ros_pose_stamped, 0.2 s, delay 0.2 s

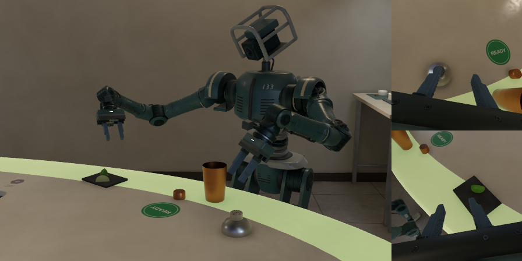R 535 -403 1073, 36 59 -72, 88 -47 5, 46. L 667 262 1080, 50 -36 -79, -52 -85 6, 58. Base. Camera 1757 948 1516, -77 -59 -23, -61 80 -2
right_pose: {position: {x: 0.5346, y: -0.4025, z: 1.0735}, orientation: {x: -0.791, y: -0.486, z: -0.330, w: 0.170}}
right_gripper: {position: 0.0464}
left_pose: {position: {x: 0.6668, y: 0.2617, z: 1.0803}, orientation: {x: 0.914, y: -0.244, z: 0.304, w: 0.115}}
left_gripper: {position: 0.0578}
base: {forward: 0.0000, left: 0.0000, turn_left: 0.000}

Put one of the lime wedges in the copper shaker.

right_pose: {position: {x: 0.5890, y: -0.4261, z: 1.0241}, orientation: {x: -0.813, y: -0.497, z: -0.262, w: 0.151}}
left_pose: {position: {x: 0.6942, y: 0.2816, z: 1.0484}, orientation: {x: 0.932, y: -0.211, z: 0.289, w: 0.067}}
